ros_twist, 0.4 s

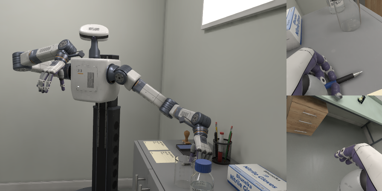R 511 101 288, 0 0 -100, 100 0 0, 96, tips 15 -12 123, 21 106 124, 4 106 125, -13 107 122, -28 104 102. L 380 742 -3, 25 -24 -94, -80 -60 -6, 0, tips 18 -34 106, 19 -53 108, 6 -43 65, -9 -41 58, -21 -40 53. Camera 1452 974 419, -91 -40 -12, -41 91 4

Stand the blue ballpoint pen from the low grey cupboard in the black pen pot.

right_twist: {linear: {x: 0.000, y: 0.000, z: 0.000}, angular: {x: 0.00, y: 0.00, z: 0.00}}
right_gripper: {position: 0.096}
right_thumb: {thumb_x: 0.000, thumb_y: 0.000, thumb_z: 0.000}
right_index: {index_x: 0.000, index_y: 0.000, index_z: 0.000}
right_middle: {middle_x: 0.000, middle_y: 0.000, middle_z: 0.000}
right_ring: {ring_x: 0.000, ring_y: 0.000, ring_z: 0.000}
right_little: {little_x: 0.000, little_y: 0.000, little_z: 0.000}
left_twist: {linear: {x: 0.056, y: -0.074, z: 0.007}, angular: {x: -0.01, y: 0.01, z: 0.10}}
left_gripper: {position: 0.000}
left_thumb: {thumb_x: -0.003, thumb_y: 0.009, thumb_z: 0.002}
left_index: {index_x: -0.003, index_y: -0.010, index_z: 0.005}
left_middle: {middle_x: 0.000, middle_y: -0.002, middle_z: 0.000}
left_ring: {ring_x: -0.001, ring_y: -0.004, ring_z: 0.001}
left_little: {little_x: -0.001, little_y: -0.002, little_z: -0.002}
